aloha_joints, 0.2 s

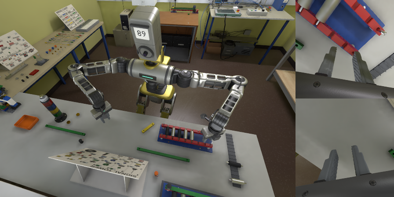R joints 101 48 -97 114 -82 89 -2, 400 -180 927, 0 0 -100, 92 -40 0, 28. L joints 84 102 -85 121 -89 88 -125, 287 443 888, 0 -1 -100, -60 80 -1, 33. Torso joints 347. Base. Camera 745 279 1665, -61 -28 -74, -37 93 -4
[1.462, 1.782, -1.490, 2.107, -1.558, 1.533, -2.177, 0.30, 1.771, 0.844, -1.690, 1.982, -1.437, 1.546, -0.027, 0.25, 0.347, 0.000, 0.000, 0.000]

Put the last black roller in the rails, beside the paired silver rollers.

[1.492, 1.758, -1.540, 1.883, -1.565, 1.518, -2.028, 0.30, 1.771, 0.843, -1.690, 1.982, -1.438, 1.546, -0.027, 0.25, 0.347, 0.000, 0.000, 0.000]
